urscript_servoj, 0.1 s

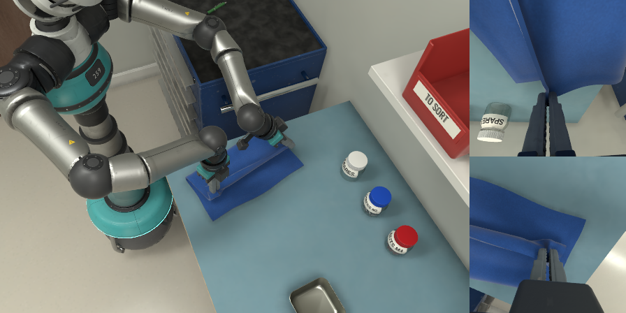R joints 92 28 -107 88 -88 75 -100, 451 -86 951, 1 -1 -100, -35 -94 1, 4. L joints 79 14 -93 63 -134 83 -75, 595 133 952, 43 40 -81, -75 66 -8, 3. Torso joints 304. Camera 673 -541 1962, -18 48 -86, 92 38 2
servoj([1.6103, 0.4860, -1.8600, 1.5308, -1.5431, 1.3052, -1.7412]) # right
rq_move(242) # right
servoj([1.3729, 0.2523, -1.6265, 1.0992, -2.3331, 1.4477, -1.3056]) # left
rq_move(245) # left
set_torso([0.304])

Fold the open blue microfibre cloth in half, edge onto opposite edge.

servoj([1.5731, 0.4841, -1.8571, 1.4594, -1.5286, 1.2885, -1.8292]) # right
rq_move(255) # right
servoj([1.3441, 0.1992, -1.6461, 1.0081, -2.3591, 1.3974, -1.3138]) # left
rq_move(236) # left
